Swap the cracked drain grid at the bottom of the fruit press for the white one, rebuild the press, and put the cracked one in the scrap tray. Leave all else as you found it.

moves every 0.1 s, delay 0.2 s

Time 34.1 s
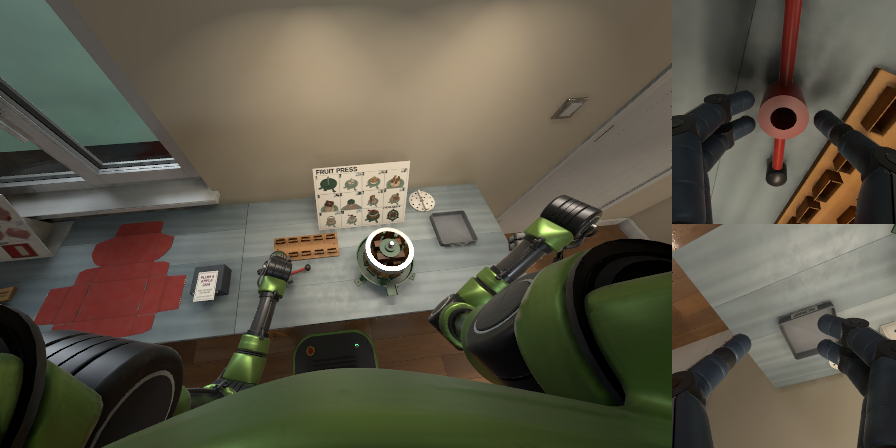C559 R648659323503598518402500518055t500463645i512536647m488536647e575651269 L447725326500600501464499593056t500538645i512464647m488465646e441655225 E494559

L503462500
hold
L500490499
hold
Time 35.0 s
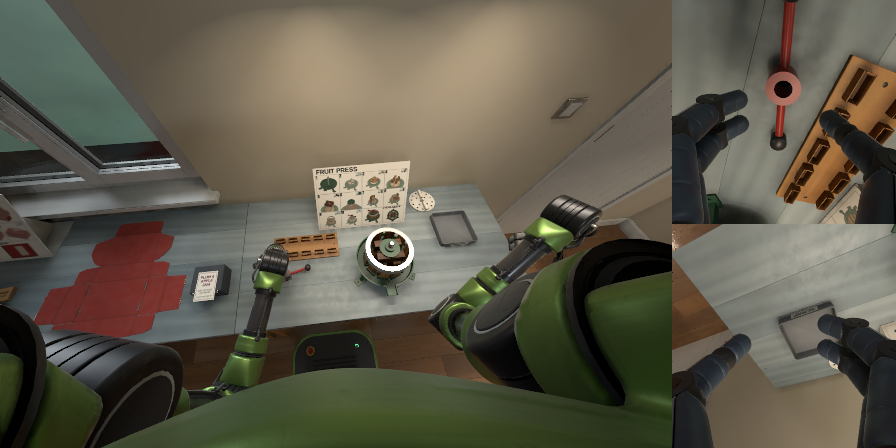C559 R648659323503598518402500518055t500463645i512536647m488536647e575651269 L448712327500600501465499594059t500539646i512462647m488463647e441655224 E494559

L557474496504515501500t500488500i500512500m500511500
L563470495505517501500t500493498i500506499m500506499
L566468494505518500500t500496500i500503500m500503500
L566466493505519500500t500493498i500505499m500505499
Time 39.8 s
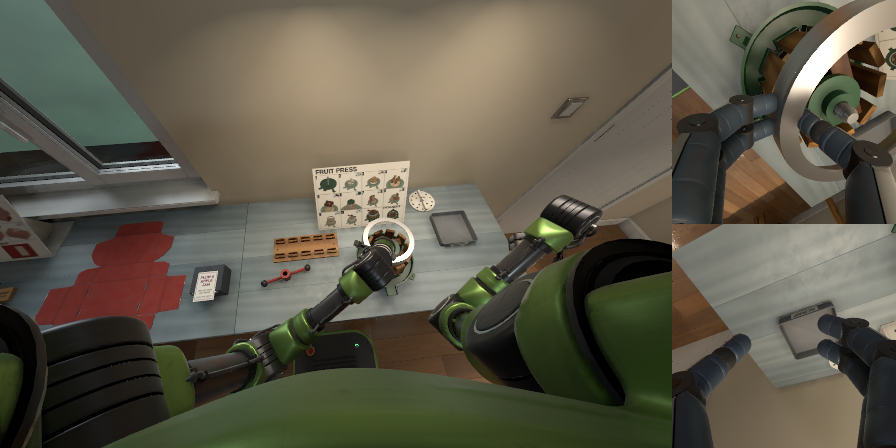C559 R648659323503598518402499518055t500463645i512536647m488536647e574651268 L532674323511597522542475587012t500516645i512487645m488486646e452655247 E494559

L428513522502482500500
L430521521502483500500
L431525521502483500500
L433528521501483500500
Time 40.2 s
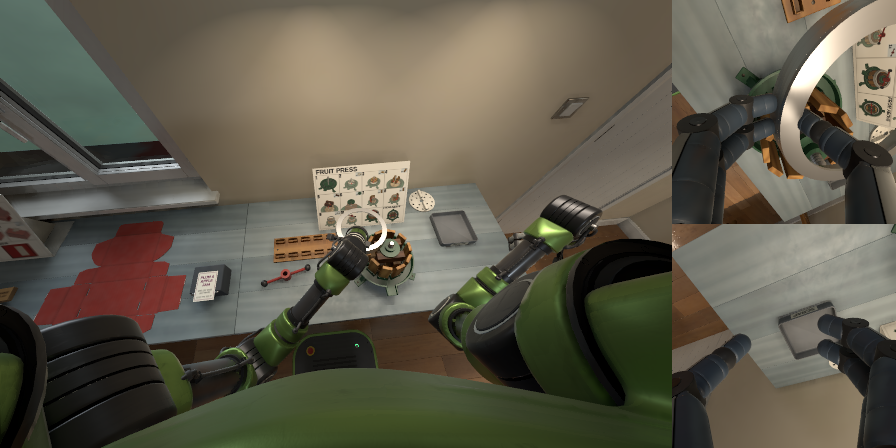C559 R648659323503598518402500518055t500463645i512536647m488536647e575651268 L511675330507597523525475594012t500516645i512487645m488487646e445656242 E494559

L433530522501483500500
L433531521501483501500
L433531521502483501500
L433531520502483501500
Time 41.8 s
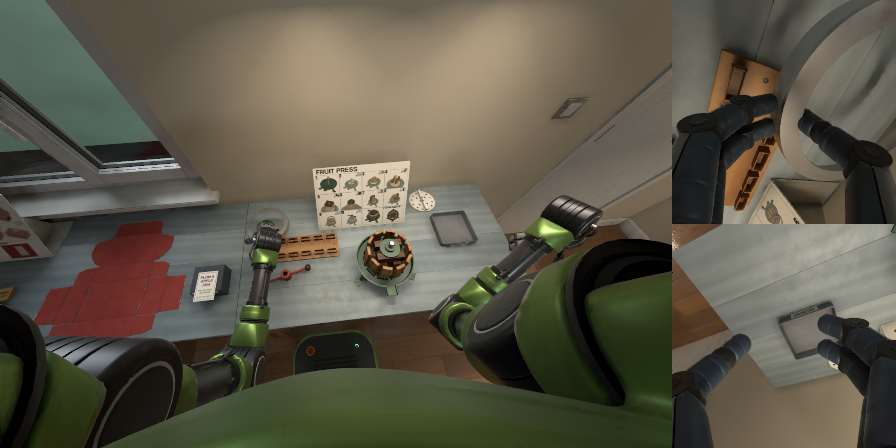C559 R648659323503598518402500518055t500463645i512536647m488536647e575651268 L428713358490597521457476587012t500516645i512487645m488487646e443656246 E494559

L468543510502492501500
L482537505
L492527502
L497515500
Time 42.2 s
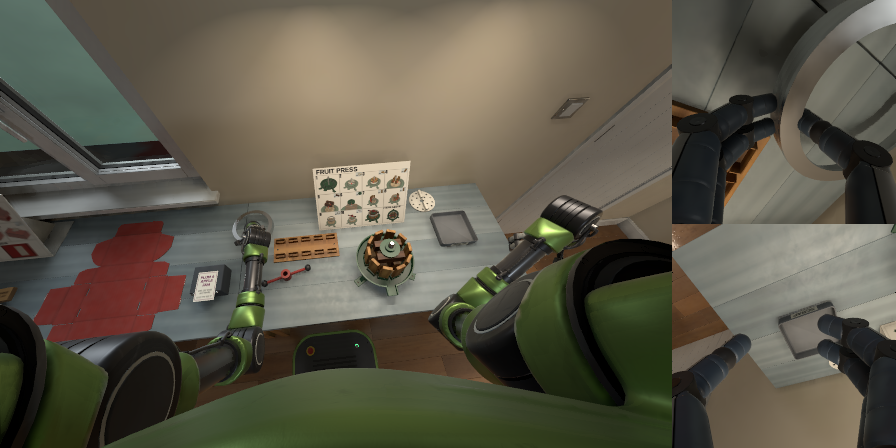C559 R648659323503598518402500518055t500463645i512536647m488536647e575651268 L414726363487597520446476581012t500516645i512487645m488487646e441654255 E494559

hold
L500502499501500501500
hold
L500499499501500501500
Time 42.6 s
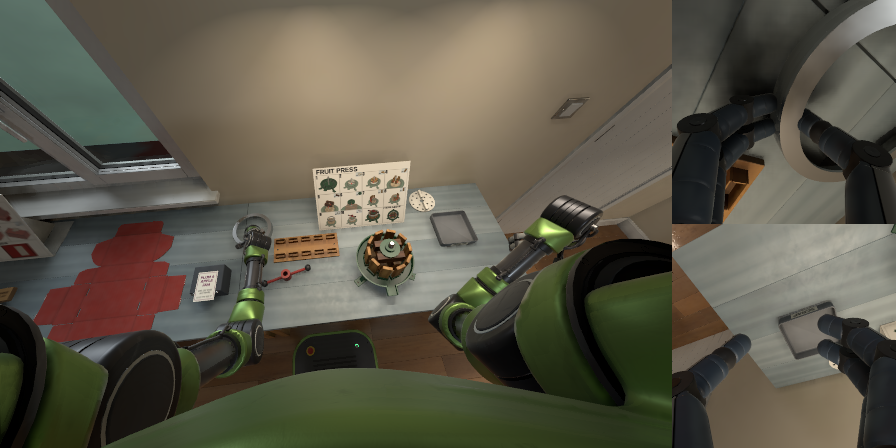C559 R648659323503598518402500518055t500463645i512536647m488536647e575651268 L413732364487597521446476580012t500516645i512487645m488487646e441654257 E494559

hold
hold
R486499501499496500500 Lt500483492i500510496m500512495
R471500504498491500500 Lt500494498i500504499m500504499
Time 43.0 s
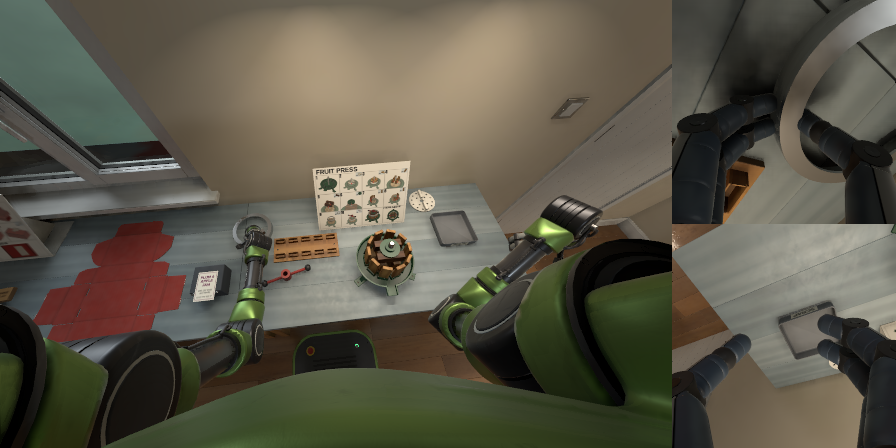C559 R648659323503598518402500518055t500463645i512536647m488536647e575651268 L413732364486597521446475580012t500516645i512487645m488487646e441654257 E494559

R452501507497485501500 Lt500501500i500499500m500499500
R439502509497481501500 L499498499t500502500i500498500m500498500
R431502510497478501500 L499496498t500503500i500497500m500497500
R428502511497477501500 L499494498t500503500i500496500m500496500
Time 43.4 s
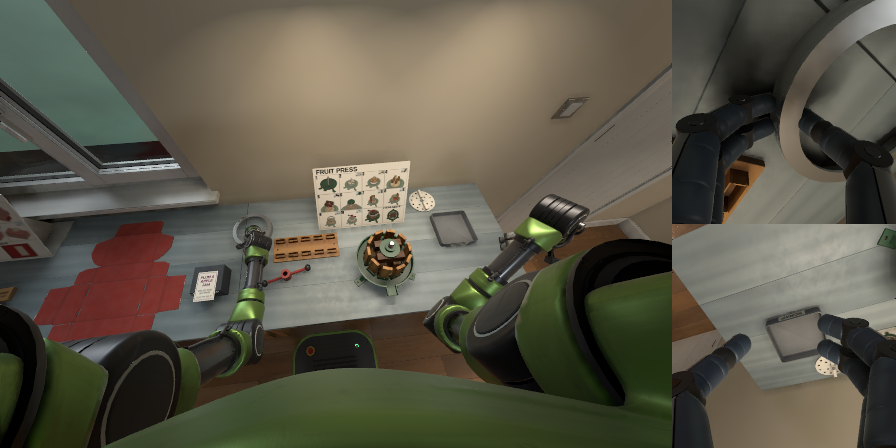C559 R637660325501599515400500506055t500463645i512536647m488536647e569653266 L413732364486597521446475580016t500518645i512485646m488485646e441654257 E494559

R427502511497477501500 L500485497t500505500i500494500m500493500
R426501512496477501500 L499474497m500495500
R425502511496476500500 L497460495499497499500i500496501
R425502510496476500500 L494449493499495498500
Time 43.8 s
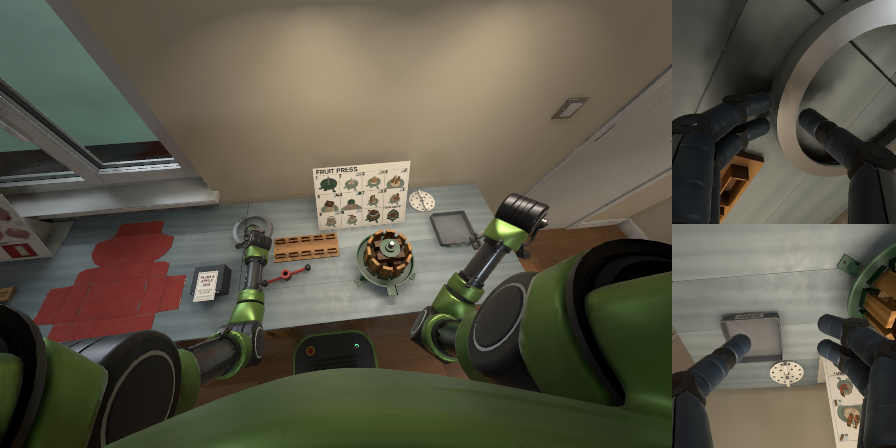C559 R614660329497599511402499481055t500463645i512536647m488536647e560655260 L413728364486597521446474580026t500523645i512479646m488479646e441654255 E494559

R425503509496476500500 L488441490498490496500m500499500
R426502508497477500500 L482437487498485494500
R426503509497477500500 L477434484498481492500
R426505509497477500500 L474433480498479491500
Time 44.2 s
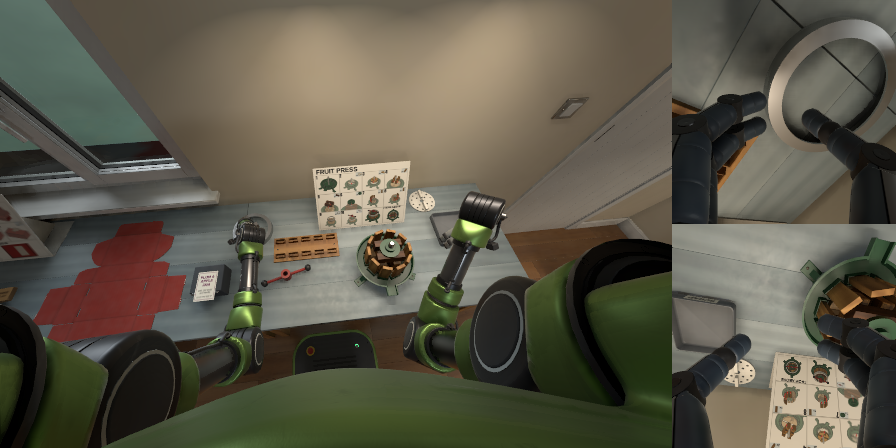C559 R591661333496600506410499457055t500463645i512536647m488536647e555656255 L410712362487597519438477575029t500524645i512477647m488478646e441655252 E494559

R427509510497477500500 L473433479498478490500
R430515510497477500500 L472432479499478490500
R434525509497478499500 L472433480499477490500
R440535508497480499500 L472433479500477490500
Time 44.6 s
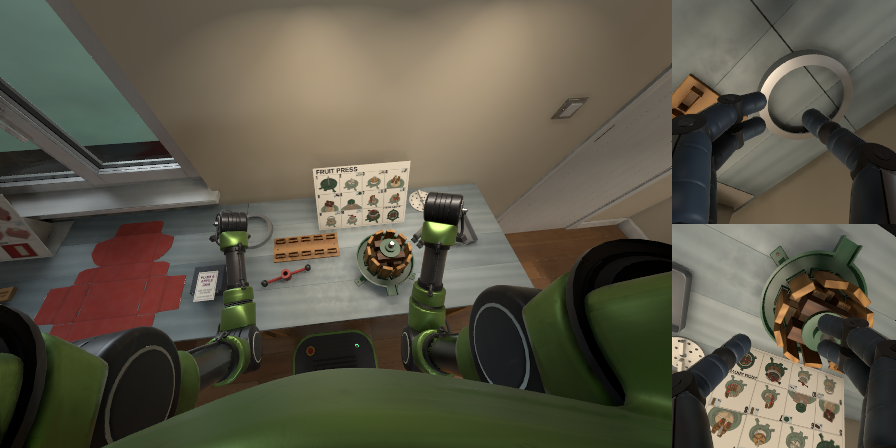C559 R569664336497600501423498436055t500463645i512536647m488536647e553656253 L402691356493599516421485559029t500524645i512477647m488477646e440655254 E494559

R454546506498485500500 L472434479501477490500
R469554503499490500500 L473435480501478490500
R484552501 L476442482501481491500
R493544500 L481452485501484493500
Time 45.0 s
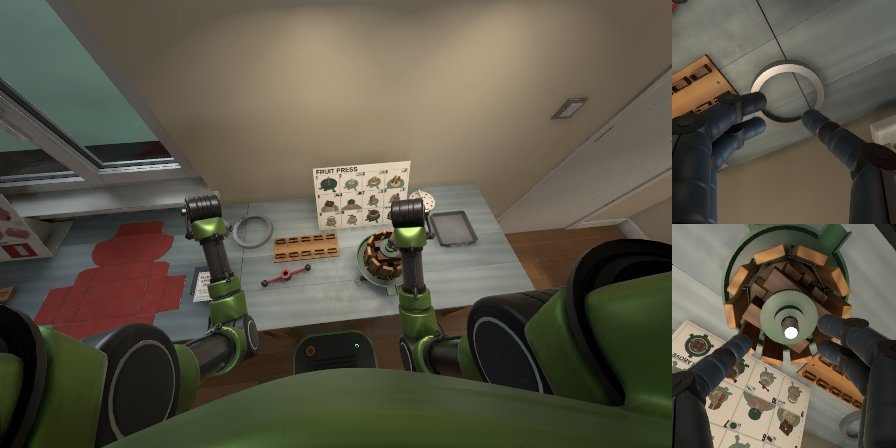C559 R553676338498600497436497423055t500463645i512536647m488536647e554656248 L394671350500599516408494539029t500524645i512477647m488477646e436653260 E494559

R498528499 L488469490
R500515499 L494483494
L497493497500498499500
hold
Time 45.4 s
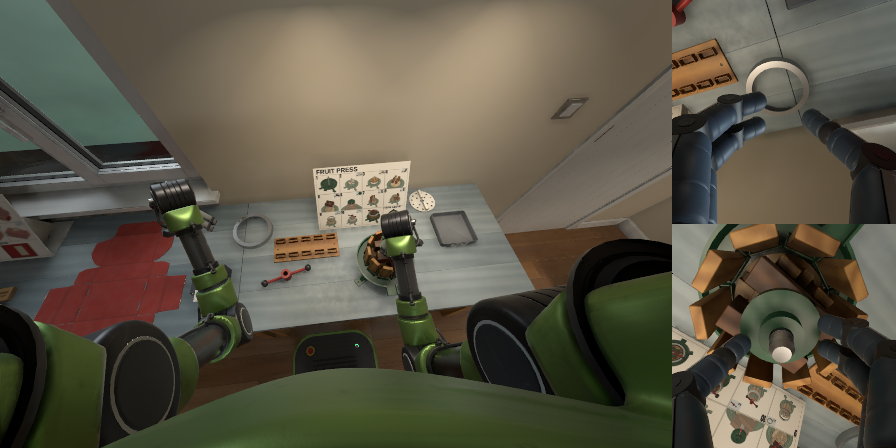C559 R551687338498600497437497422055t500463645i512536647m488536647e554656244 L389659346504598517403500526029t500524645i512477647m488477646e432651265 E494559

hold
hold
L501499499
hold
R501500499 L502499499
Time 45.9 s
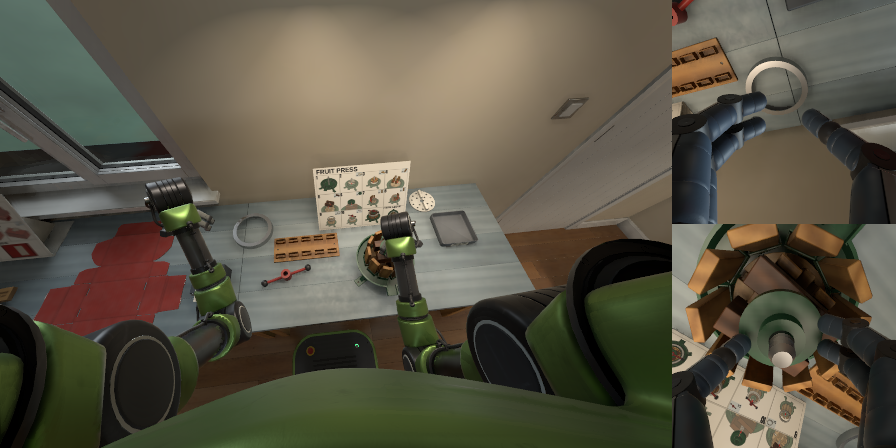C559 R551688338498600498437497422055t500463645i512536647m488536647e554656244 L389658346505598517403500525029t500524645i512477647m488477646e432651266 E494559

R502500500
hold
hold
hold
hold
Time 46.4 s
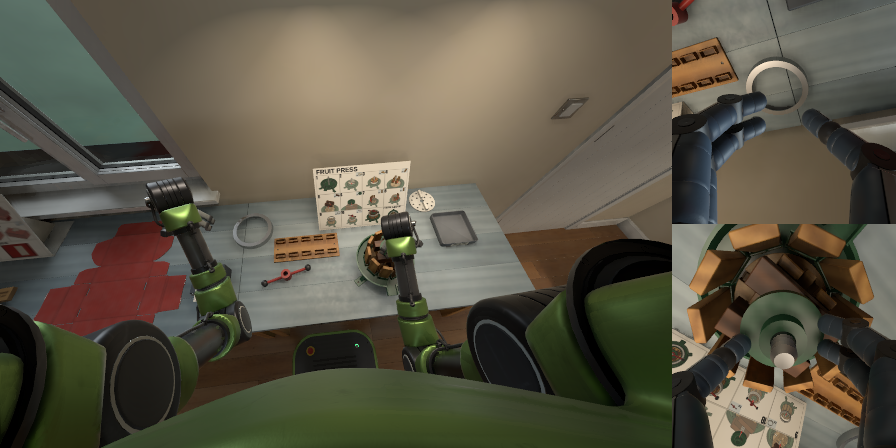C559 R552688339498600497437497422055t500463645i512536647m488536647e554656244 L389658346505598517403500525029t500524645i512477647m488477646e432651266 E494559

Rt500505500i500495500m500495500
R500500500
Rt500505500i500495500m500495500
Rt500505500i500495500m500495500
Rt500505500i500495500m500495500
Rt500505500i500495500m500495500
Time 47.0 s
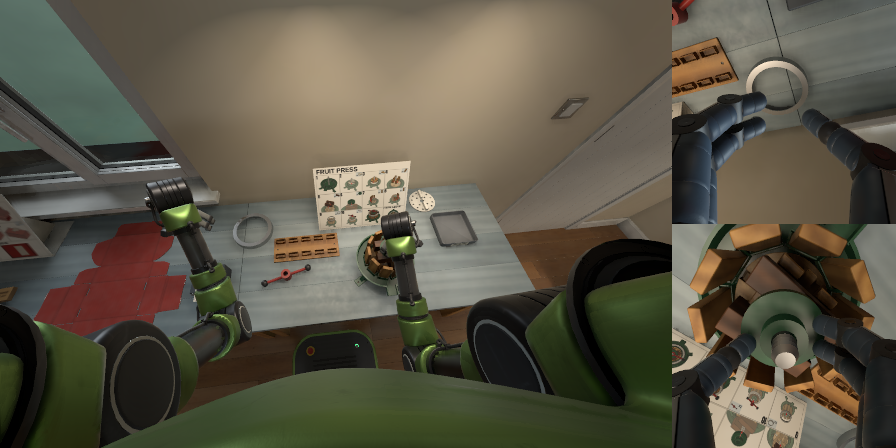C559 R551688339498600497437497422045t500469646i512531647m488531647e554656244 L389658346505598517403500525029t500524645i512477647m488477646e432651266 E494559

Rt500505500i500494500m500494500 L501499499
R501499499t500505500i500495500m500495500
Rt500500499i500494500m500494500
Rt500501500i500499500m500499500
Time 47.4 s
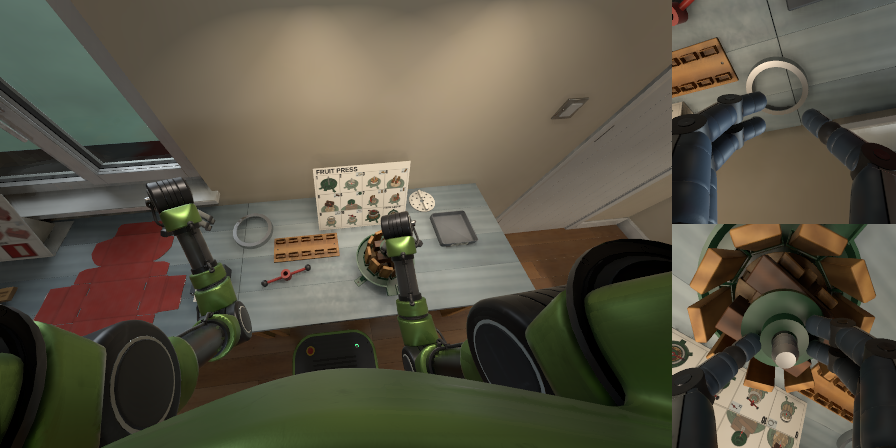C559 R552688339498600498437497422034t500474646i512524647m488524647e554656244 L389658346505598517403500525029t500524645i512477647m488477646e432651266 E494559

Rt500510497i500492498m500492498
Rt500521493i500486495m500486495
R501498499t500527488i500480492m500480492
R501494499t500526490
R501485499t500525490i500480493m500480493
R500475499
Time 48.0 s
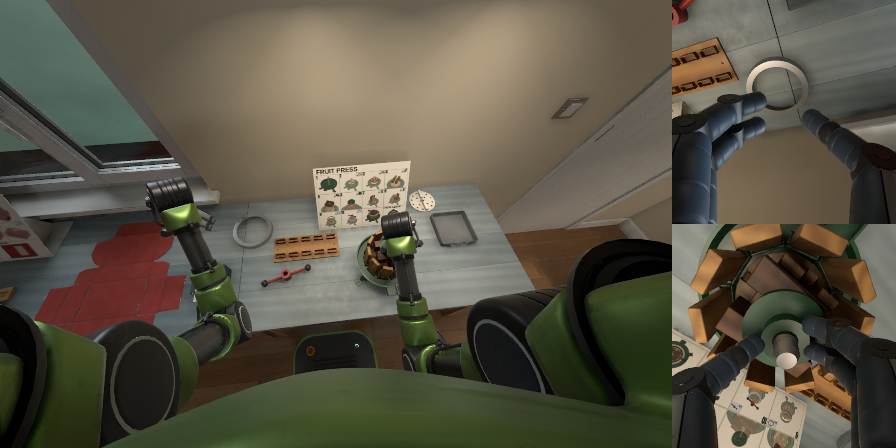C559 R552688339498600497437497422030t500476644i512523647m488523647e554656244 L389658346505598517403500525029t500524645i512477647m488477646e432651265 E494559

R500466499
R500460499
R502457499
R507458499499501500500
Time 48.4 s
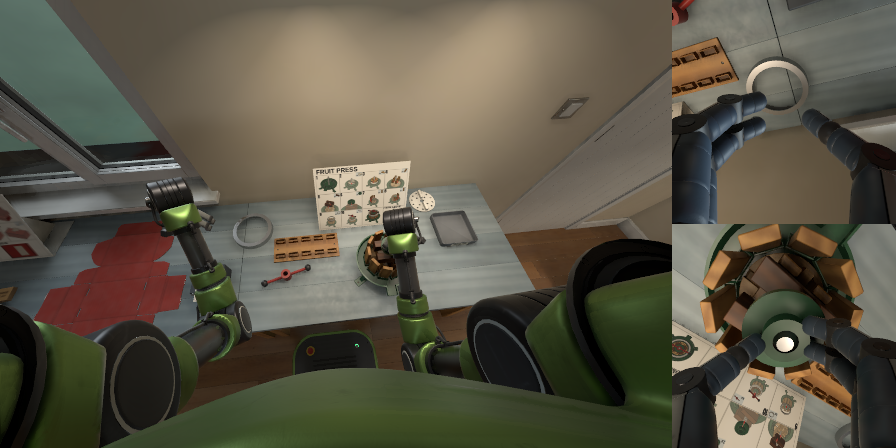C559 R552679339498600498437497422030t500476644i512523647m488523647e554656247 L389658346505598517403500525029t500524645i512477647m488477646e432651266 E494559

R521466501499503500500
R537478502500505500500
R552494504500506500500
R561508504500508500500
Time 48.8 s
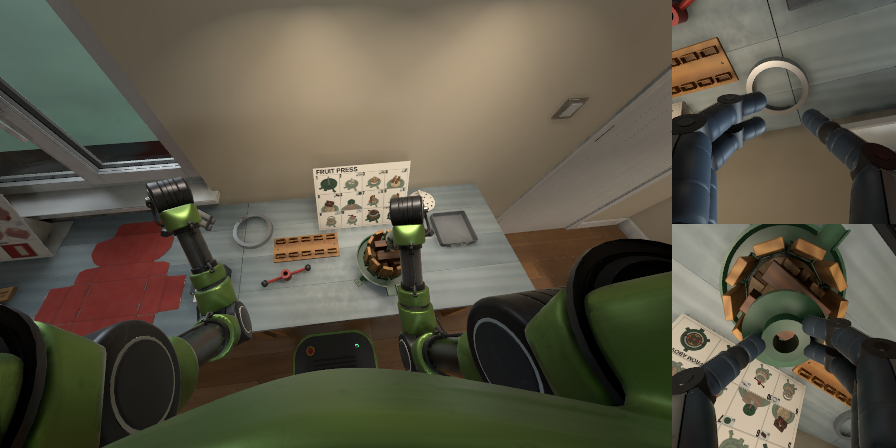C559 R557669339498600497435496424030t500476644i512523647m488523647e553656253 L389658346505598517403500525029t500524645i512477647m488477646e432651265 E494559

R564519504500508500500
R565526504500508500500
R565531504500508499500
R564534503501508499500
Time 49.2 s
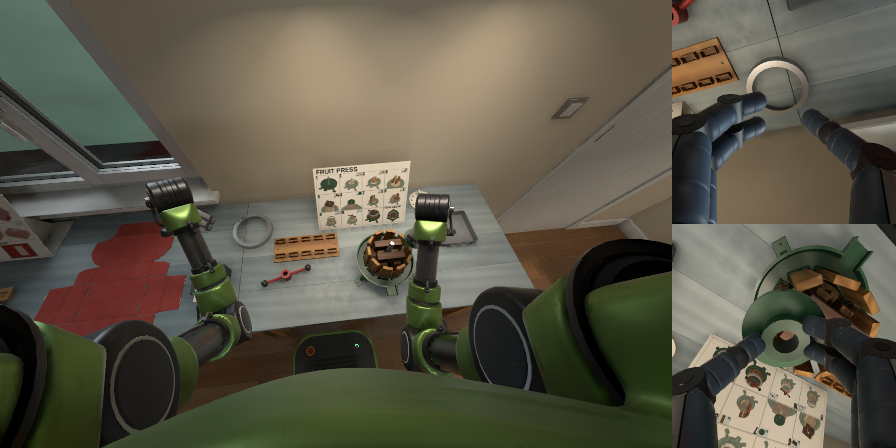C559 R575673341497600497429496429030t500476644i512523647m488523647e554656254 L389658346505598517403500525029t500524645i512477647m488477646e432651265 E494559

R561538503501508499500
R557542503501507499500
R551549504501506499500
R545554504500506499500
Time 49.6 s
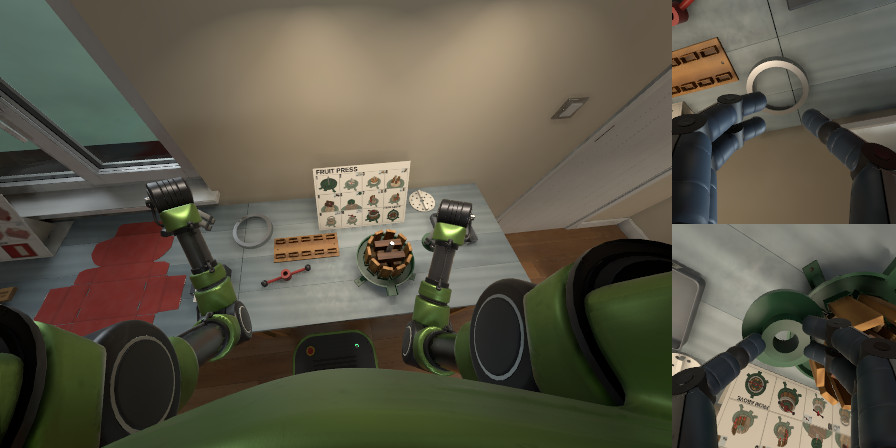C559 R594685342497600497424496435030t500476644i512523647m488523647e555656255 L389658346505598517403500525029t500524645i512477647m488477646e432651265 E494559

R537560503500505499500
R530564502500504499500
R522567501
R515568501501502499500
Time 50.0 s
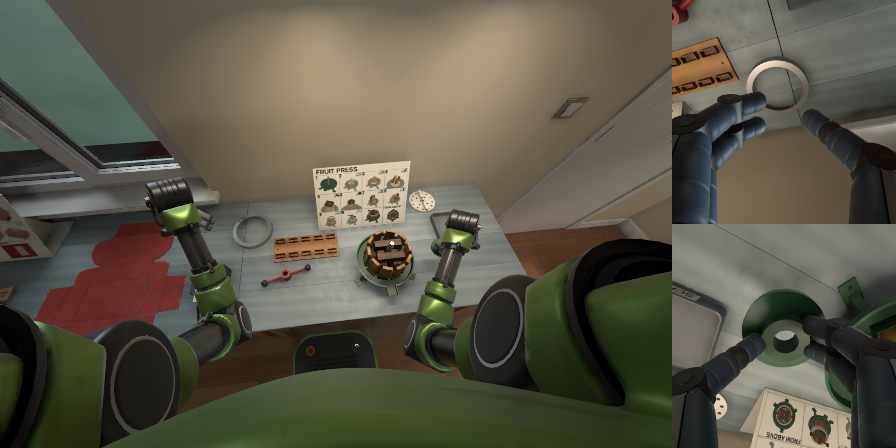C559 R607703343497600497420495440030t500476644i512523647m488523647e557655257 L389658346505598517403500525029t500524645i512477647m488477646e432651265 E494559

R508563500
R504554499t500524491i500479492m500479492
R501540499501500500500
R499527499
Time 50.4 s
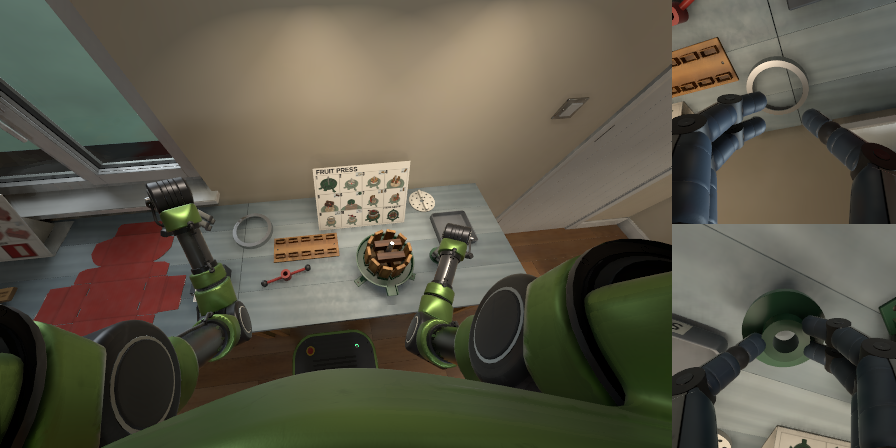C559 R611723344497600497419496441030t500476644i512523647m488523647e558655259 L389658346505598517403500525029t500524645i512477647m488477646e432651265 E494559

R499515499
hold
R499501499
hold
